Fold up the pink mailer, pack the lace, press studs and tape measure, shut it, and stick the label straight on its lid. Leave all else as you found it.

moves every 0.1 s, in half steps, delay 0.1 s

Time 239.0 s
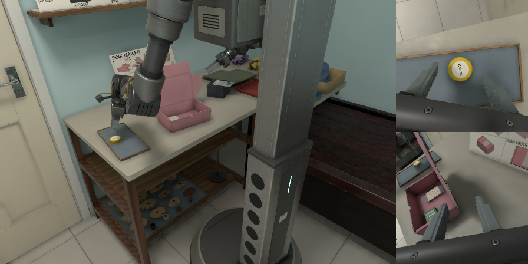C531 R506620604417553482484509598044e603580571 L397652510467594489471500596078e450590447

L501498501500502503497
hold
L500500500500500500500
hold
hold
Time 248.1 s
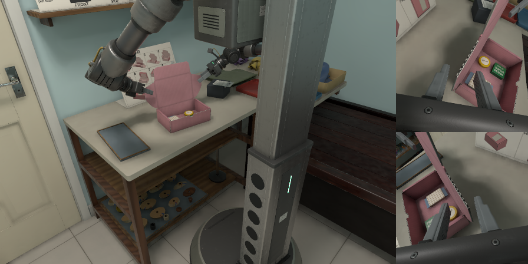C531 R493629593419556483486510599025e595585564 L434629557552557564581491443026e422571459

R505496483505510474474 L514498488479488513474
R504496481502512472500 L514496488476488516500
R505498483502512474500 L511496491478488515500
R504500493502508483500 L504500493486492509500
hold
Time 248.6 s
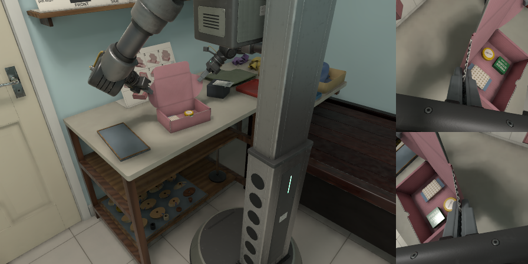C531 R494628590430571491497509600002e594586562 L437628555540571558587491452002e423572456

hold
hold
R501500493503516494508 L506500497496484507508
R501500487504534493500 L510500495495466509500
R501500479508546494500 L518500490499456510500
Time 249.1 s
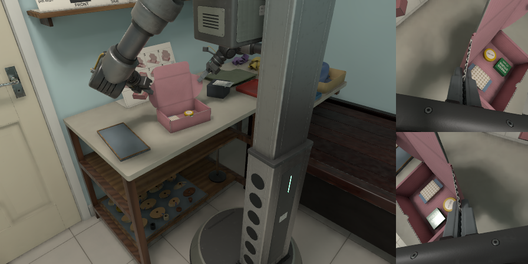C531 R494628589431572497506510599002e594587560 L437628555534572560591491460002e424574454

R498498476510550498500 L519498488503452511500
R498500476511546502508e509534379 L522500488506454508508
R498502479511542505500e508526384 L522502491509458508500
R498504479511540505500 L522504494512460508500
R499504477512536508500 L524504492513464507500
